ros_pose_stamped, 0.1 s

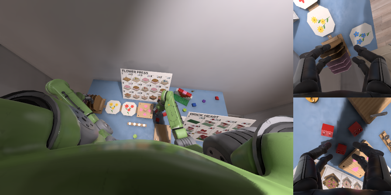R 353 -73 835, -10 11 -99, -67 72 15, 53, tips 18 -34 147, 18 35 147, -18 35 147, -18 -35 147. L 291 474 991, -1 0 -100, -89 45 0, 58, tips 19 37 146, 18 -37 147, -18 -37 147, -18 37 146. Base. Camera 91 7 1666, 42 4 -91, 11 -99 0
right_pose: {position: {x: 0.3533, y: -0.0727, z: 0.8348}, orientation: {x: 0.364, y: -0.928, z: -0.070, w: 0.025}}
right_gripper: {position: 0.0527}
right_thumb: {thumb_x: 0.0184, thumb_y: -0.0342, thumb_z: 0.1467}
right_index: {index_x: 0.0184, index_y: 0.0345, index_z: 0.1467}
right_middle: {middle_x: -0.0184, middle_y: 0.0345, middle_z: 0.1466}
right_ring: {ring_x: -0.0184, ring_y: -0.0348, ring_z: 0.1469}
left_pose: {position: {x: 0.2905, y: 0.4737, z: 0.9912}, orientation: {x: 0.525, y: -0.851, z: 0.000, w: 0.003}}
left_gripper: {position: 0.0577}
left_thumb: {thumb_x: 0.0186, thumb_y: 0.0367, thumb_z: 0.1462}
left_index: {index_x: 0.0184, index_y: -0.0370, index_z: 0.1469}
left_middle: {middle_x: -0.0184, middle_y: -0.0373, middle_z: 0.1469}
left_ring: {ring_x: -0.0184, ring_y: 0.0365, ring_z: 0.1460}
base: {forward: 0.0000, left: 0.0000, turn_left: 0.000}

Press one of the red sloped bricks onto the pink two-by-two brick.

right_pose: {position: {x: 0.3544, y: -0.0721, z: 0.8136}, orientation: {x: 0.364, y: -0.928, z: -0.070, w: 0.025}}
right_gripper: {position: 0.0479}
right_thumb: {thumb_x: 0.0184, thumb_y: -0.0304, thumb_z: 0.1462}
right_index: {index_x: 0.0184, index_y: 0.0291, index_z: 0.1456}
right_middle: {middle_x: -0.0184, middle_y: 0.0296, middle_z: 0.1455}
right_ring: {ring_x: -0.0184, ring_y: -0.0295, ring_z: 0.1459}
left_pose: {position: {x: 0.2908, y: 0.4738, z: 0.9911}, orientation: {x: 0.525, y: -0.851, z: -0.001, w: 0.003}}
left_gripper: {position: 0.0575}
left_index: {index_x: 0.0184, index_y: -0.0369, index_z: 0.1469}
left_middle: {middle_x: -0.0184, middle_y: -0.0372, middle_z: 0.1470}
left_ring: {ring_x: -0.0184, ring_y: 0.0368, ring_z: 0.1461}
base: {forward: 0.0001, left: 0.0000, turn_left: 0.000}
